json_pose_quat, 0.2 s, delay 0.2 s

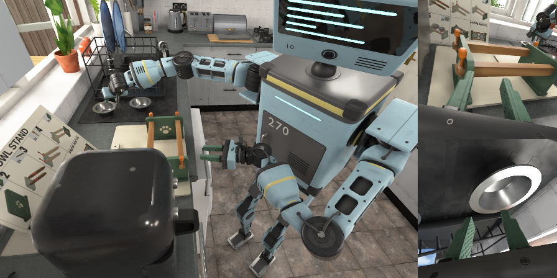R 477 -821 84, 11 -67 -73, 99 1 15, 41. L 347 -172 134, 63 -75 -17, -76 -64 1, 40. Base. Camera 724 281 708, -50 -57 -65, -78 62 5
{"right": {"position": [0.477, -0.821, 0.084], "rotation": [0.304, 0.674, 0.641, -0.205], "gripper": 0.041}, "left": {"position": [0.347, -0.172, 0.134], "rotation": [0.275, 0.695, -0.320, 0.582], "gripper": 0.040}, "base": [0.000, 0.000, 0.000]}

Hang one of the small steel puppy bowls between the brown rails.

{"right": {"position": [0.465, -0.831, 0.045], "rotation": [0.309, 0.674, 0.640, -0.204]}, "left": {"position": [0.346, -0.173, 0.134]}}
